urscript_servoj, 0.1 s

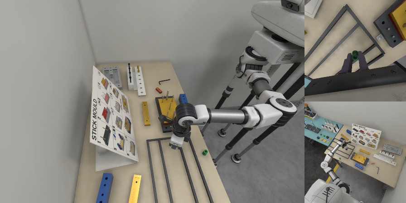R joints -73 99 89 82 81 92 22, 736 309 939, 0 0 -100, -51 -86 0, 19. Torso joints 612. Base. Camera 924 589 1564, -15 -65 -74, -98 17 5
servoj([-1.2828, 1.7206, 1.5607, 1.4382, 1.4223, 1.5984, 0.3818])
rq_move(211)
set_torso([0.612])
set_base([0.000, 0.000, 0.0000])

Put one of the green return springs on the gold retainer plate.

servoj([-1.2861, 1.7270, 1.5554, 1.4552, 1.4161, 1.6018, 0.3586])
rq_move(255)
set_base([0.000, 0.000, -0.0002])
